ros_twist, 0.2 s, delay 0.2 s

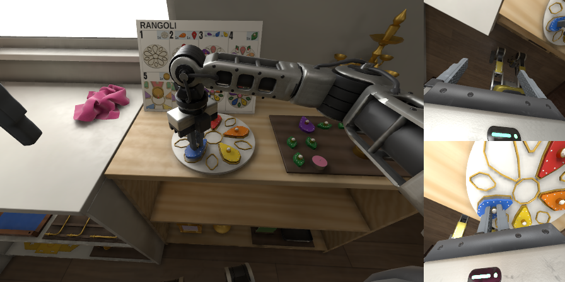R 436 -27 49, 0 0 -100, 52 -85 0, 12. L 282 219 264, 0 0 -100, 0 -100 0, 110. Base. Head -10 46. Camera 119 -14 385, 68 -12 -72, -17 -98 0

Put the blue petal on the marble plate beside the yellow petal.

right_twist: {linear: {x: 0.001, y: 0.002, z: -0.009}, angular: {x: 0.00, y: 0.00, z: 0.00}}
right_gripper: {position: 0.000}
left_twist: {linear: {x: 0.000, y: 0.000, z: 0.000}, angular: {x: 0.00, y: 0.00, z: 0.00}}
left_gripper: {position: 0.110}
cmd_vel: {linear: {x: 0.000, y: 0.000}, angular: {z: 0.00}}
head: {pan: 0.00, tilt: 0.00}
